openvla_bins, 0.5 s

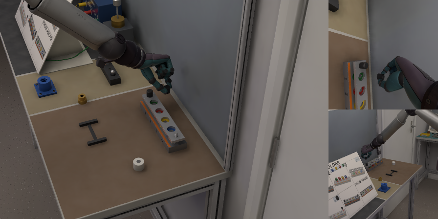R 6 -66 1530, 51 81 31, 47 -56 68, 5, tips 15 34 124, 15 63 125, 7 45 63, -10 43 56, -22 42 51. Base. Camera 1021, 1 -77 -64

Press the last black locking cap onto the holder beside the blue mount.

136 164 85 128 181 173 0 128 128 128 128 128 128 128 128 128 128 128 128 128 128 128 128 128 128
